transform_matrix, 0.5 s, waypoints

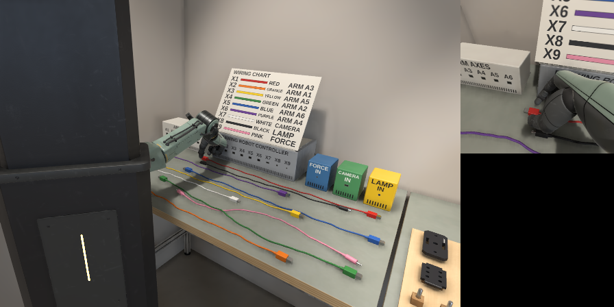R 484 -390 34, 43 25 -87, 50 -87 -1, 16, tips 19 32 149, 20 80 150, 8 52 90, -14 49 80. Base. Camera -678 -115 493, 89 -30 -36, -30 -95 4
matrix: 0.752 0.499 0.430 0.484 0.429 -0.867 0.254 -0.390 0.500 -0.007 -0.866 0.034; gripper: 0.016; thumb: 0.019 0.032 0.149; index: 0.020 0.080 0.150; middle: 0.008 0.052 0.090; ring: -0.014 0.049 0.080
base: 0.000 0.000 0.000

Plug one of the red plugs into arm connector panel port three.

matrix: 0.725 0.544 0.422 0.484 0.470 -0.839 0.275 -0.390 0.503 -0.001 -0.864 0.020; gripper: 0.015; thumb: 0.020 0.032 0.148; middle: 0.008 0.053 0.090
base: 0.000 0.000 0.001
